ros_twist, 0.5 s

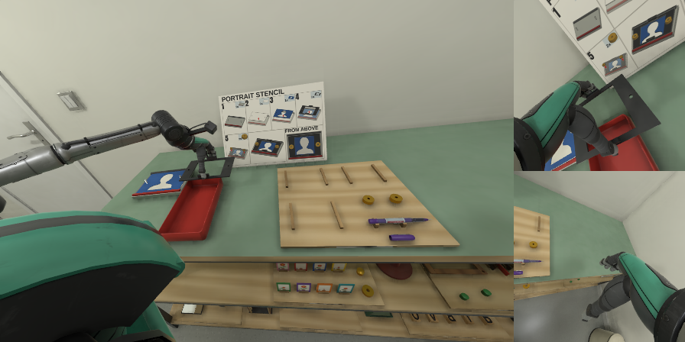R 532 -199 242, 0 0 -100, 100 0 0, 96, tips 15 -12 123, 21 106 124, 4 106 125, -13 107 122, -28 104 102. L 417 565 87, 0 -1 -100, -79 -61 0, 96, tips 16 19 119, 21 -114 119, 4 -113 121, -12 -113 119, -31 -107 101. Base. Head 41 26. Camera 167 60 408, 56 59 -58, 64 -76 -14

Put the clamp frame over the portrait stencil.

right_twist: {linear: {x: 0.000, y: 0.000, z: 0.000}, angular: {x: 0.00, y: 0.00, z: 0.00}}
right_gripper: {position: 0.096}
right_thumb: {thumb_x: 0.000, thumb_y: 0.000, thumb_z: 0.000}
right_index: {index_x: 0.000, index_y: 0.000, index_z: 0.000}
right_middle: {middle_x: 0.000, middle_y: 0.000, middle_z: 0.000}
right_ring: {ring_x: 0.000, ring_y: 0.000, ring_z: 0.000}
right_little: {little_x: 0.000, little_y: 0.000, little_z: 0.000}
left_twist: {linear: {x: -0.121, y: 0.186, z: -0.002}, angular: {x: -0.01, y: 0.00, z: 0.02}}
left_gripper: {position: 0.096}
left_thumb: {thumb_x: 0.000, thumb_y: 0.000, thumb_z: 0.000}
left_index: {index_x: 0.000, index_y: 0.000, index_z: 0.000}
left_middle: {middle_x: 0.000, middle_y: 0.000, middle_z: 0.000}
left_ring: {ring_x: 0.000, ring_y: 0.000, ring_z: 0.000}
left_little: {little_x: 0.000, little_y: 0.000, little_z: 0.000}
cmd_vel: {linear: {x: 0.000, y: 0.000}, angular: {z: 0.000}}
head: {pan: 0.00, tilt: 0.00}
